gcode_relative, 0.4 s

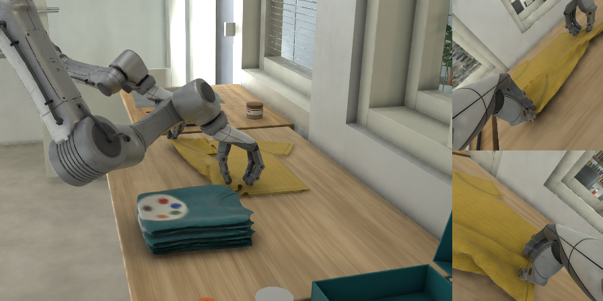R 584 -134 30, -1 0 -100, 100 -1 -1, 29, tips 15 28 134, 25 73 135, 6 73 135, -11 74 131. L 491 207 45, 9 -2 -100, -96 26 -9, 0, tips 17 -40 135, 25 -54 136, 8 -54 136, -11 -52 132. Base. Camera 210 -1319 532, 26 91 -33, 96 -27 1

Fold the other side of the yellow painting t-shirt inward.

T1 G91 G1 X-0.9 Y1.5 Z-5.3 A-0.2 B-0.4 C0.1 S29.9
